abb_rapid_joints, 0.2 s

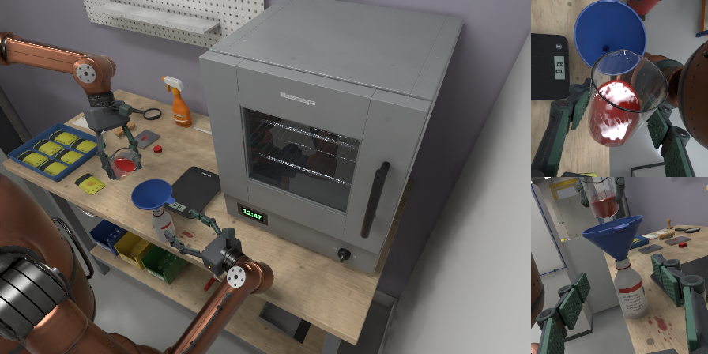R joints 0 18 31 119 116 -98 -55, 408 -238 149, 18 98 0, 98 -18 0, 86. L joints 112 47 -97 95 -45 70 -45, 434 -33 266, -24 -25 -94, -95 25 17, 66. Torso joints 455. Camera -11 -759 933, 62 36 -70, 48 -88 -3
T_ROB_R: MoveAbsJ [-0.5,18.4,31.0,119.2,116.4,-97.6,-54.7], vmax, fine, tool0;
T_ROB_R: g_MoveTo 85.7;
T_ROB_L: MoveAbsJ [112.2,47.1,-97.1,95.1,-44.7,70.1,-45.1], vmax, fine, tool0;
T_ROB_L: g_MoveTo 65.8;
Set_torso [455.4];

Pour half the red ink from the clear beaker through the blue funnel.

T_ROB_R: MoveAbsJ [-0.6,18.4,31.0,119.2,116.4,-97.7,-54.7], vmax, fine, tool0;
T_ROB_L: MoveAbsJ [118.4,37.5,-100.6,88.0,-45.1,78.2,-39.9], vmax, fine, tool0;
T_ROB_L: g_MoveTo 56.4;
